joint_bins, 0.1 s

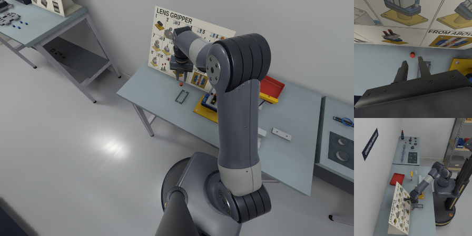R joints -48 50 59 0 71 27, 445 419 62, 1 -1 -100, 35 -94 1, 30. Torso joints 457. Base. Head 30 64. Camera -5 186 611, 38 22 -90, 50 -87 0

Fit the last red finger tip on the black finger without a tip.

128 129 128 128 127 128 69 128 128 128 128 128 128
